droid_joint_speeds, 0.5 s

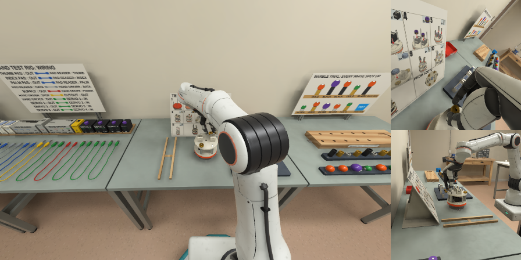R joints -20 21 84 -67 96 74, 653 77 117, 0 0 -100, 28 -96 0, 9, tips 21 44 176, 22 88 178, 9 62 105, -14 57 94, -30 55 84. Torso joints 358. Base. Camera 28 158 620, 78 1 -62, 1 -100 0

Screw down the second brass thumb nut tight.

[-0.04, -0.10, 0.14, 0.00, -0.01, 0.06, 1.00, 0.003, 0.022, -0.006, 0.005, -0.027, -0.007, 0.000, 0.000, -0.013, 0.000, 0.000, -0.011, 0.000, 0.003, -0.011, 0.000, 0.000, 0.000, 0.000]
